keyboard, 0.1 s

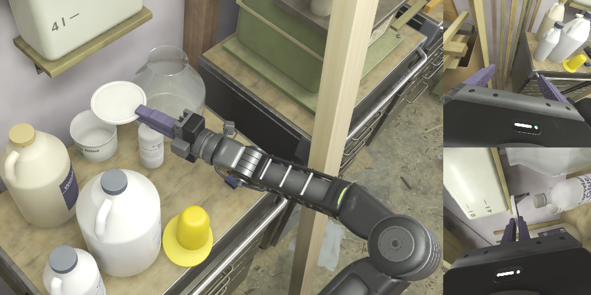R -92 822 630, -87 7 50, 6 100 -3, 9. L -146 836 -80, -45 57 68, 82 -3 57, 110. Camera 1064, 8 83 56, 100 -10 0

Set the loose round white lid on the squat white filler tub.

R> a7 f5 w4 l1 x8
